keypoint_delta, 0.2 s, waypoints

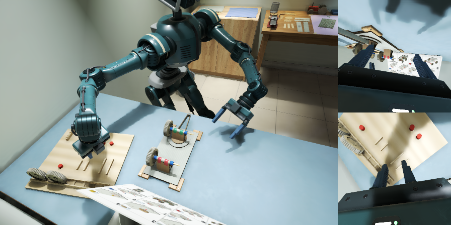R -330 573 412, -31 92 22, 63 3 77, 34. L 180 629 541, -67 62 -40, 51 0 -86, 100. Base. Camera 712, -6 69 72, 100 9 0

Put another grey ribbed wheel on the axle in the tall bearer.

R478507496488494492475495501 L500500500501501497497501504 B500500500
